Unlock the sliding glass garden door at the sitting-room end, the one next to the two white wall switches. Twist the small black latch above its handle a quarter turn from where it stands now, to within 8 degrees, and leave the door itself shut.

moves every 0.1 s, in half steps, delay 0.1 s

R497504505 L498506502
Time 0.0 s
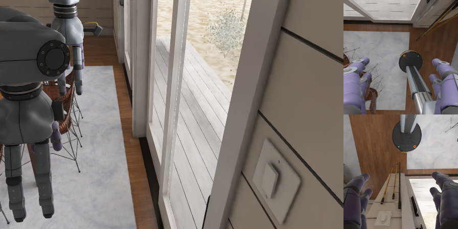C532 R442603352499600500477499597151t522413676i522587676m478587676r478413676e389519269 L431598449499600500521500402151t522588676i522412676m478412676r478588676e330539493

hold
L500500508498500498500
L503502513495500495500
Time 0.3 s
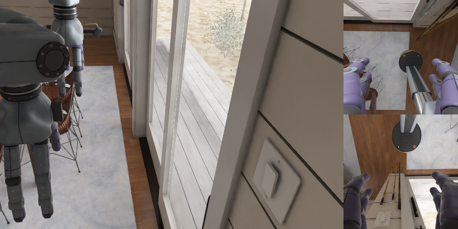C532 R442603352499600500477499597151t522413676i522587676m478587676r478413676e389519268 L431598449499600500521500402151t522588676i522412676m478412676r478588676e329539494

L508504518493500494500e512474480
L512504521491502492500e509472479
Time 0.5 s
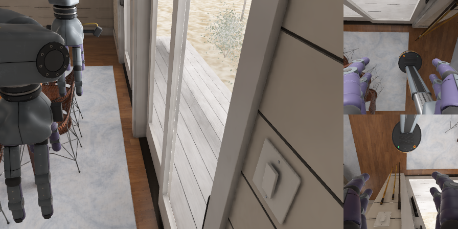C532 R442603352499600500477499597151t522413676i522587676m478587676r478413676e389519268 L432598450501600498521497402151t522588676i522412676m478412676r478588676e329541494

L515506524488502487500e503478484
L521508527487502483500e500486490
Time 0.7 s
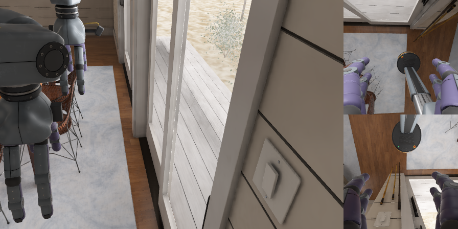C532 R442603352499600500477499597151t522413676i522587676m478587676r478413676e389519268 L434599451505600494520493402151t522588676i522412676m478412676r478588676e327542495

L524508530486502481500e497490493
L528508533484504478500e497496497
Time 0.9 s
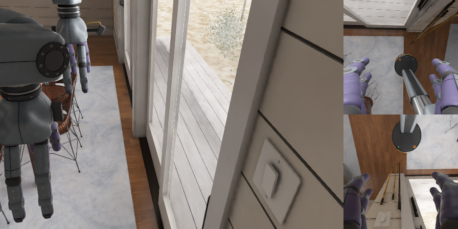C532 R442603352499600500477499597151t522413676i522587676m478587676r478413676e389519268 L437600453511599489518487403151t522588676i522412676m478412676r478588676e324545497

L531508535483504476500e494500499
L535510538481502473500e492504500
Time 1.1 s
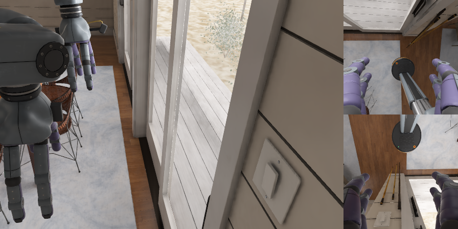C532 R442603352499600501477499597151t522413676i522587676m478587676r478413676e389519268 L439600455517597484516481403151t522588676i522412676m478412676r478588676e323547498

L539512539482502471500e491508502
L541514539482504468500e491512504
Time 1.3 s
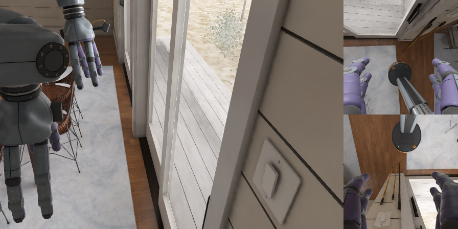C532 R442603352499600500477499597151t522413676i522587676m478587676r478413676e389519268 L444601458526594477512473405151t522588676i522412676m478412676r478588676e321552500

L543514540483502466500e490518506
L544514540485502464500e492520507
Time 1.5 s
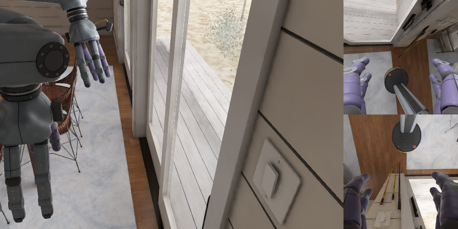C532 R442603352499600500477499597151t522413676i522587676m478587676r478413676e389519268 L450603463539587468505463407151t522588676i522412676m478412676r478588676e317560503

L545518538486500462500e492520507
L548522533486500462500e496524507
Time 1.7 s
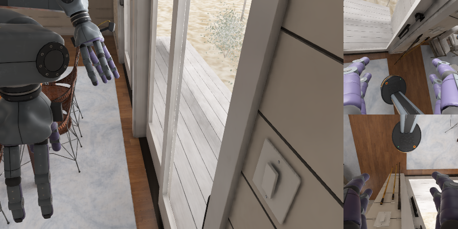C532 R442603352499600501477499597151t522413676i522587676m478587676r478413676e389519268 L456604466549579463499458409151t522588676i522412676m478412676r478588676e316566505

L549526527488500463500
L551530521492498463500
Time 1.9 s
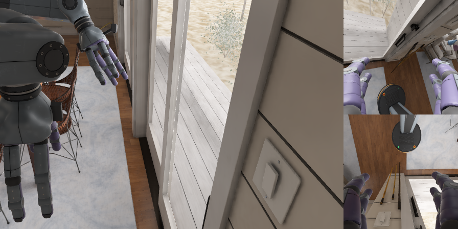C532 R442603352499600500477499597151t522413676i522587676m478587676r478413676e389519268 L463606469559569459492454412151t522588676i522412676m478412676r478588676e316573507

R503498505 L552530513492496463500
L552534505494496464500
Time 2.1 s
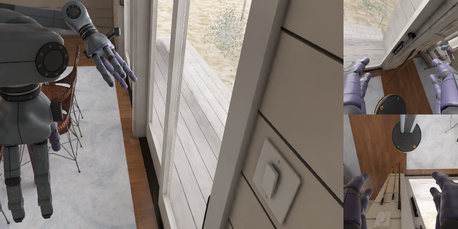C532 R442603352499600500477499597151t522413676i522587676m478587676r478413676e389519268 L470609470568559457486452413151t522588676i522412676m478412676r478588676e317579508

L552538497497496465500
L550540488499496467500
